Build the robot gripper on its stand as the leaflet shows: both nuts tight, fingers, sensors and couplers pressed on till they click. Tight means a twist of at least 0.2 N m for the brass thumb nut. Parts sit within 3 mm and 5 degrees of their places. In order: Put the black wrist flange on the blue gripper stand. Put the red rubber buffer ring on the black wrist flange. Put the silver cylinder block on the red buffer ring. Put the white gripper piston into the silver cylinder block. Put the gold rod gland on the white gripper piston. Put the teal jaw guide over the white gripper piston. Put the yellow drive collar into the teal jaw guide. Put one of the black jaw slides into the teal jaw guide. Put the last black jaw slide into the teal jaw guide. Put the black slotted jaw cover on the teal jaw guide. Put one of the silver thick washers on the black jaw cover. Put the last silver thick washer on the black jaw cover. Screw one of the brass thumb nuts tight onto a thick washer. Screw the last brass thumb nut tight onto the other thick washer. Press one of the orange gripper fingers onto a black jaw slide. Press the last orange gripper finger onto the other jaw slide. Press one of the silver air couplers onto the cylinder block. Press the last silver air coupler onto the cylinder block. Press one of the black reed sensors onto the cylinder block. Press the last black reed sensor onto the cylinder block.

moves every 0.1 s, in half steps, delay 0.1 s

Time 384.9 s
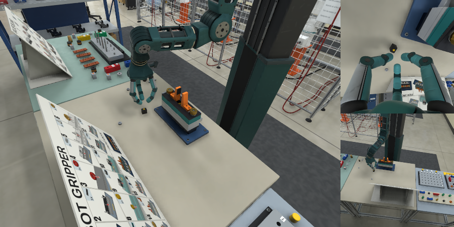C543 R480626399509597476537475411022t500480652i517510652m483510653e543558420

R498514504
hold
hold
hold
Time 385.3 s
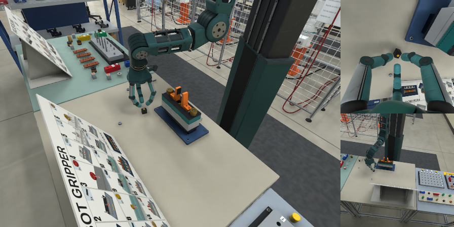C543 R480629400509597477535476410022t500480652i517510652m483510653e542558420

R500500500500502500500
hold
R500500500500500500500
hold
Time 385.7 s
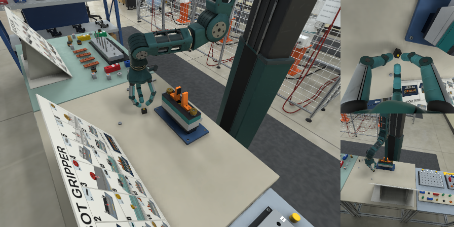C543 R480629400509597477534476409022t500480652i517510652m483510653e542558420

hold
R500516500500496500500t500495500i505503500m495503500
R500534500500494500500
R501536498
R500528500
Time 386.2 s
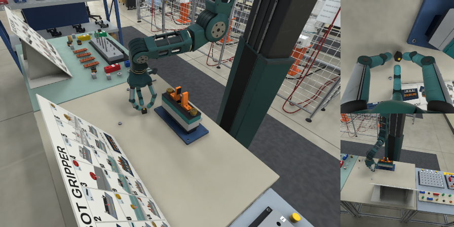C543 R480635400510597478537476410032t500476652i521512652m479512652e541558419

R500516500
hold
hold
Rt500502500i498499500m503498500
R500500500500498500500t500507500i493496500m507496500
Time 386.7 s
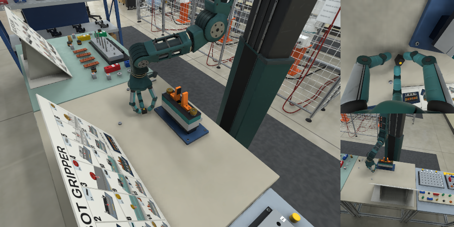C543 R480637400509597478537476410033t500476652i522512652m478513653e541558419

Rt500504500i497498500m503498499
R500500500500500500500t500504499i495497498m506497498
Rt500505497i491495495m509495495
Rt500506497i490494495m511494495
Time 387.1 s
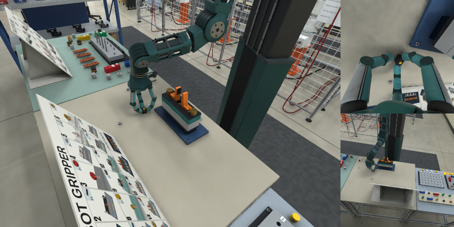C543 R480637400509597478537476410023t500481651i518510652m482510652e541558419

hold
hold
hold
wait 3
R500492500
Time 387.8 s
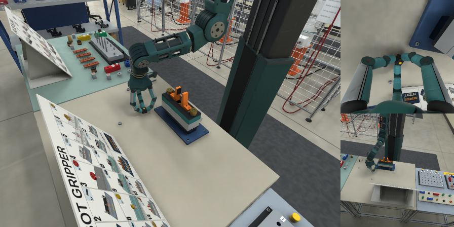C543 R480637400509597478537476410018t500487649i517510651m483510652e541558419

R500482500
R500470500
R500464500
R500476500
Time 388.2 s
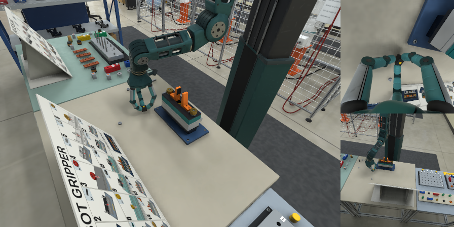C543 R480632400509597478537476410018t500487649i517510651m483510652e542558420

hold
hold
R500500500
hold
hold
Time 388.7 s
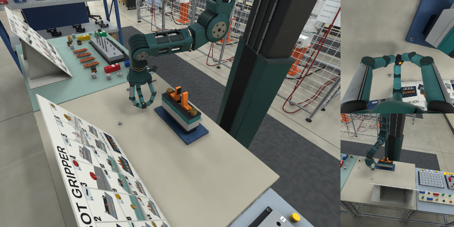C543 R480630400509597478537476410018t500487649i517510651m483510652e543558420

hold
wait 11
R507476494500510500500
R514452486502520501500
R517438468500532504500
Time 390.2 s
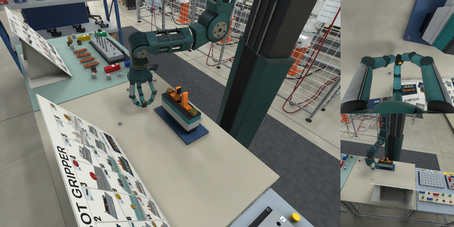C543 R482625399507597478531476408018t500487649i517510651m483510652e544558420

R511432451496540509500
R491434436487536521500
R475438427477530530500
R484440422469536528500
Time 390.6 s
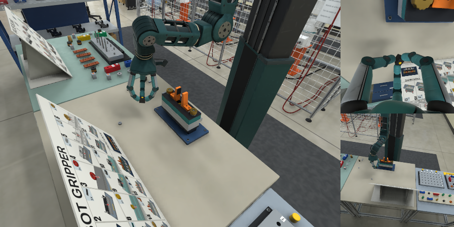C543 R480610386485594470509471405018t500487649i517510651m483510652e546558420

R509444419461544521500
R541456426456550508500
R567468436455552495500
R586480448459550483500
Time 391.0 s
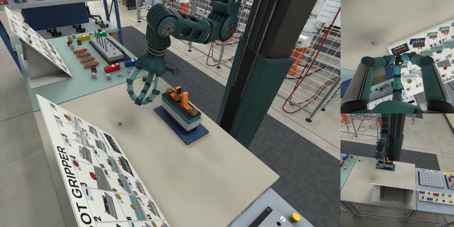C543 R487600369463580453479444420018t500487649i517510651m483510652e553558424

R599490458465544475500
R605498469471538471500
R608502479476534469500
R607508492485530468500
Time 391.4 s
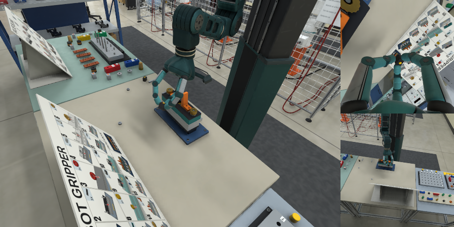C543 R509599362463577448446436445018t500487649i517510651m483510652e559557434

R605514506491526468500
R604518521499520470500
R601522532507516473500
R593526547513510477500
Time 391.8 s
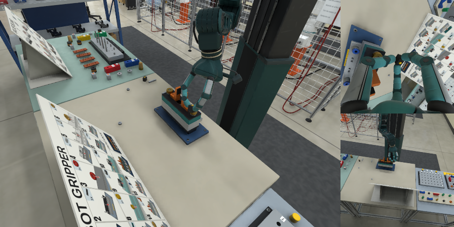C543 R532602366471584454425450457018t500487649i517510651m483510652e560555446

R584528558521506480500
R575530569526500485500
R567530579529496488500
R560530581529496492500
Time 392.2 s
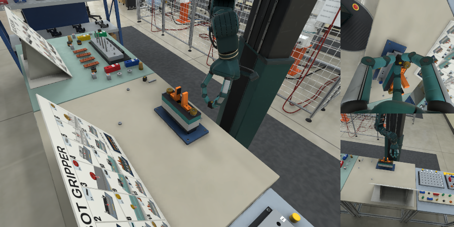C543 R549609381480593470420467451018t500487649i517510651m483510652e554552455

R552528573527496498500
R539522557519496501500
R525516538512496503500
R514510519
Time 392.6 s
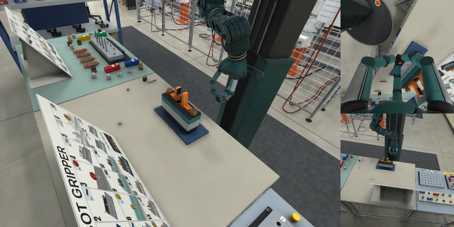C543 R558614395479596484421474444018t500487649i517510651m483510652e544550459

R505504504503500499500
hold
hold
hold
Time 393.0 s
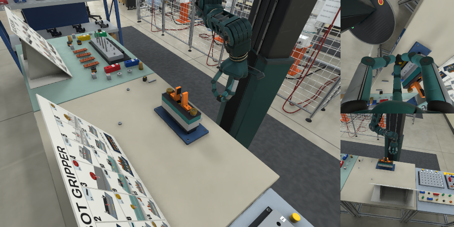C543 R558614395479597485421475444018t500487649i517510651m483510652e543550458

hold
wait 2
B502500500
B504500500
B505500500
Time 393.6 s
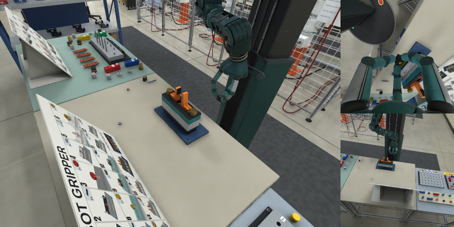C543 R558614395479597485421475444018t500487649i517510651m483510652e543550458

B505500500
B507500500
B508500500
B509500500
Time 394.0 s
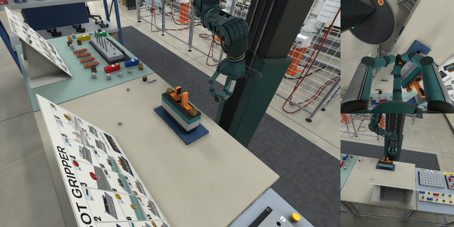C543 R555614395479597485421475444018t500487649i517510651m483510652e540550458

B509500500
B510500500
B510500500
B510500500
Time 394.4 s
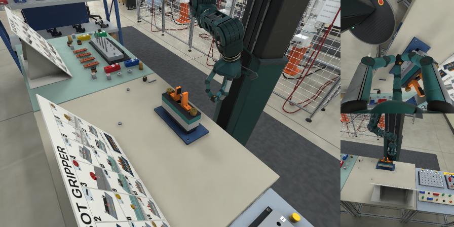C543 R551614394480597485421475444018t500487649i517510651m483510652e536550457

B510500500
B510500500
B510500500
B509500500
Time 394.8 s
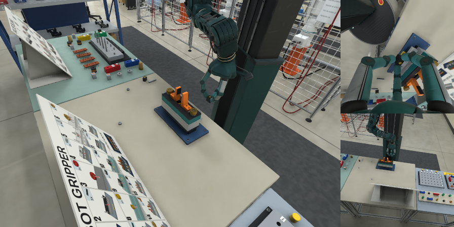C543 R547614393480597485421475444018t500487649i517510651m483510652e531550457

B508500500
B508500500
R502500501 B507500500
B505500500
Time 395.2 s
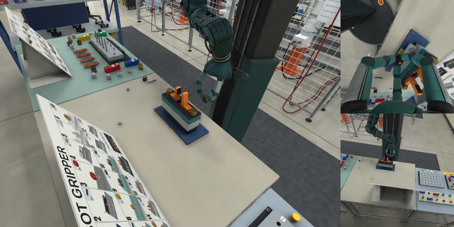C543 R543614393480597485421475444018t500487649i517510651m483510652e528550456

B504500500
B503500500
hold
B504500500
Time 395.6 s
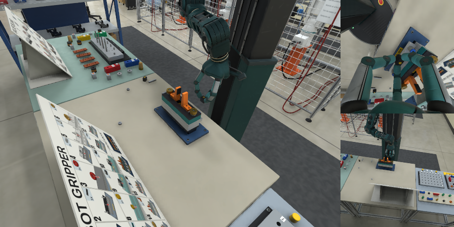C543 R542614393480597485421475444018t500487649i517510651m483510652e526550456

B512500500
B520500500
B520500500
hold
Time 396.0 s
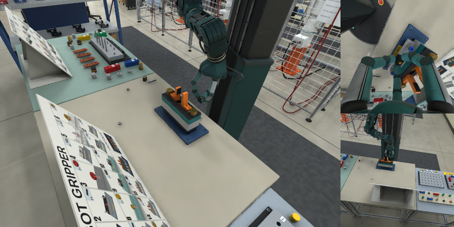C543 R536614392479597485421474444018t500487649i517510651m483510652e520550455

hold
hold
hold
hold
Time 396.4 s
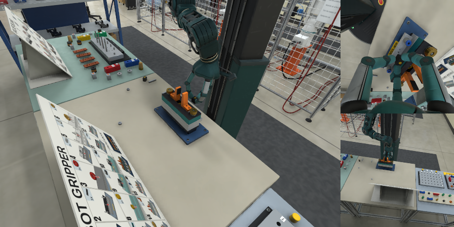C543 R535614392480597485421475444018t500487649i517510651m483510652e519550455

hold
hold
hold
hold
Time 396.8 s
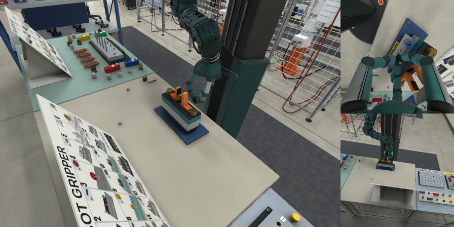C543 R534614392480597485421475444018t500487649i517510651m483510652e519550455

hold
hold
hold
hold
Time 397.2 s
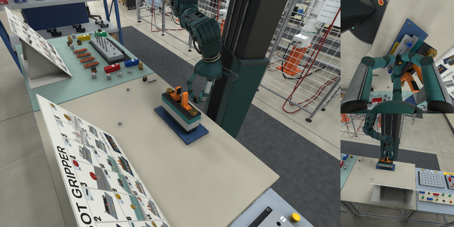C543 R535614392479597485421475444018t500487649i517510651m483510652e519550455

hold
hold
hold
hold
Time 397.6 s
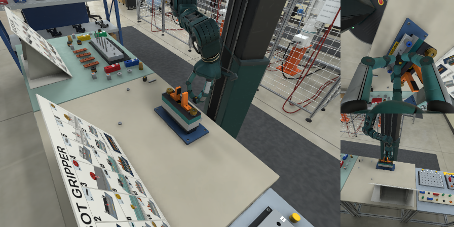C543 R534614392480597485421475444018t500487649i517510651m483510652e519550455

hold
hold
hold
hold
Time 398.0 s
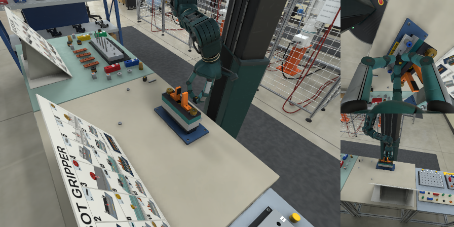C543 R534614392480597485421475444018t500487649i517510651m483510652e519550455

hold
hold
hold
hold
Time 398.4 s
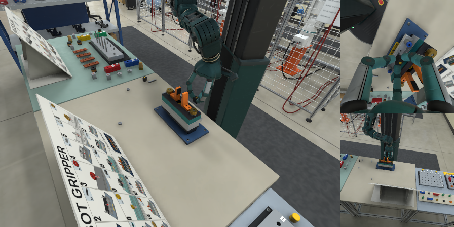C543 R534614392480597485421475444018t500487649i517510651m483510652e519550455

hold
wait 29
R491514494499500502500
R484526487498498504500
R486528488497498503500
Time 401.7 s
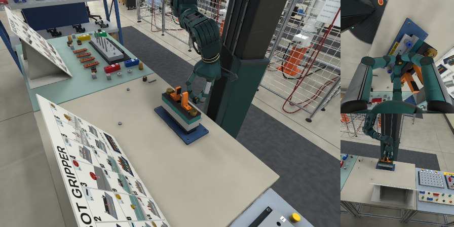C543 R533617391479597485422474444018t500487649i517510651m483510652e521551454

R490522492
R495514496
R499508497
hold
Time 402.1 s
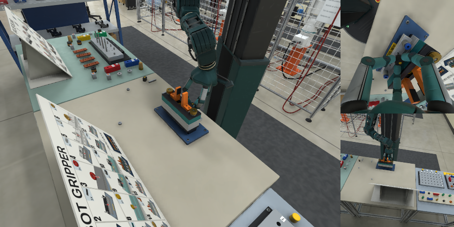C543 R531621389478596484422472444018t500487649i517510651m483510652e522551454

hold
hold
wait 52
R498504499
R498508499501500503500
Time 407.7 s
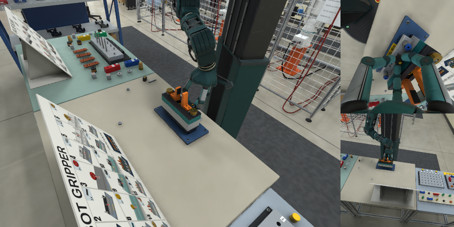C543 R531621389478596483422472444018t500487649i517510652m484509652e522551454

R500510500
R500510500
R498510499
R498508499
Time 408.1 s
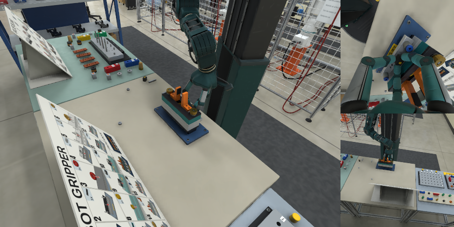C543 R531623389477596484422472444018t500487649i517510652m484509652e521551453

R500506500
hold
R499504497
R498504499
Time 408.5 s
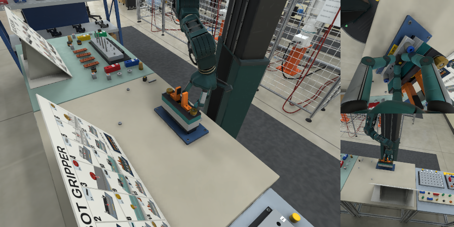C543 R531624389477596484422472444018t500487649i517510652m484509652e521551453

hold
hold
hold
hold
hold
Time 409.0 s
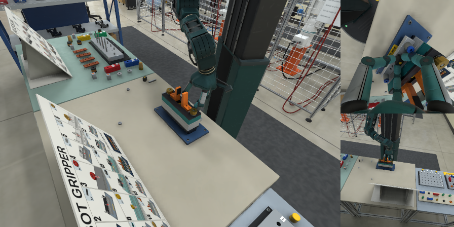C543 R531624389477596484422471444018t500487649i517510652m484509652e521551453

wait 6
R500504500
hold
hold
R500504500t500501500i491495496m509495496
hold
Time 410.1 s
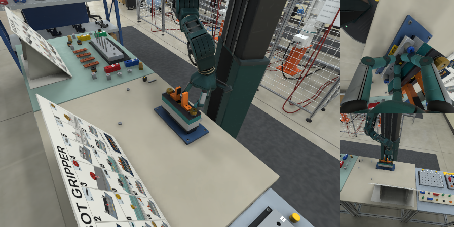C543 R531625389477596484422472444016t500487649i516509651m485509651e522551453

hold
Rt500501500i491495496
hold
hold
hold
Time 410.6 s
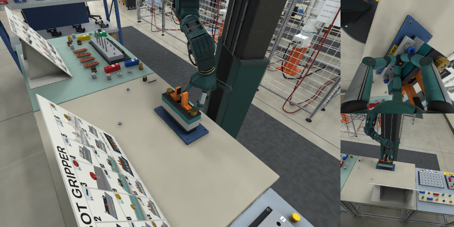C543 R531625389477596484422472444016t500488649i516509652m484509652e522551453

hold
hold
hold
hold
Rm510494495
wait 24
R499502497500498500500
R499500497t500498501i492495497m508496497
Rt500493502i498499499m502499499
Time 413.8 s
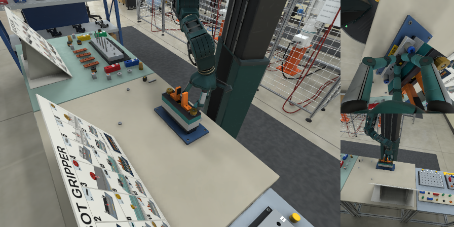C543 R531625389477596483423472443016t500488649i517510652m484509652e522551453

R501502498502500501500t500489503i503502500m497502500
Rt500490503m496503501
Ri504502501m495503501
R501500498i504502501
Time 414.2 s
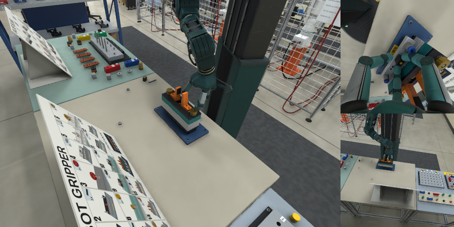C543 R531625390477596484422472444027t500477652i518510651m481511652e522551453

Ri504502501m498501500
R502496496i504502501
R502490496
R500482496
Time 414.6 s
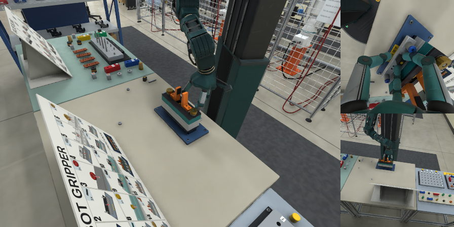C543 R531624390477596484422472444031t500476653i520512652m479512652e521551454

R502474496500500500500
R510460485497506497500i499500500
R519446469495516491500i499499500
R526434446494526483500
